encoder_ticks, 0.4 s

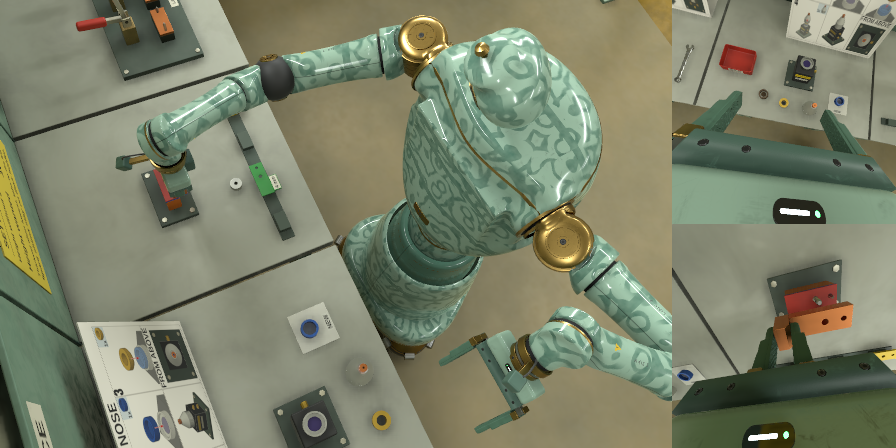R joints 80 25 -46 58 109 -140 -101, 625 -283 139, 1 0 -100, -9 -100 0, 20. L joints 68 103 -26 139 120 -90 -114, 383 371 327, 65 -2 -76, -8 -100 -4, 110. Torso joints 311. Base. Camera 727 308 1376, -27 -27 -93, -86 50 11
2957,2333,1529,2706,3285,455,899,20,2819,3217,1750,3633,3419,1019,745,110,311,0,0,2048

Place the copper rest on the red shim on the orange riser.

2963,2317,1532,2675,3253,469,872,8,2821,3219,1747,3633,3418,1022,743,110,311,0,0,2048
